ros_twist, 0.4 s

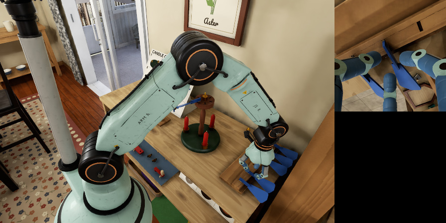R 433 -281 70, 5 0 -100, 54 -84 3, 27, tips 0 -22 147, 19 11 146, -19 10 146. Base. Camera -120 -402 735, 52 59 -62, 74 -68 -2

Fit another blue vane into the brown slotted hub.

twist: {linear: {x: 0.000, y: 0.000, z: -0.045}, angular: {x: 0.00, y: 0.00, z: 0.02}}
gripper: {position: 0.028}
thumb: {thumb_x: 0.000, thumb_y: 0.000, thumb_z: 0.000}
index: {index_x: 0.000, index_y: 0.000, index_z: 0.000}
middle: {middle_x: 0.000, middle_y: 0.000, middle_z: 0.000}
cmd_vel: {linear: {x: 0.000, y: 0.000}, angular: {z: 0.000}}
